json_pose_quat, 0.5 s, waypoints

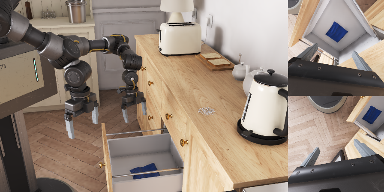R 457 12 898, 0 0 -100, 0 100 0, 110. L 362 462 704, 20 -6 -98, 27 96 0, 110. Camera 1155 -630 1462, -51 75 -43, 83 56 0
{"right": {"position": [0.457, 0.012, 0.898], "rotation": [0.000, 0.000, 1.000, 0.000], "gripper": 0.110}, "left": {"position": [0.362, 0.462, 0.704], "rotation": [0.102, 0.135, 0.985, -0.015], "gripper": 0.110}}

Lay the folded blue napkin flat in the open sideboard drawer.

{"done": true}
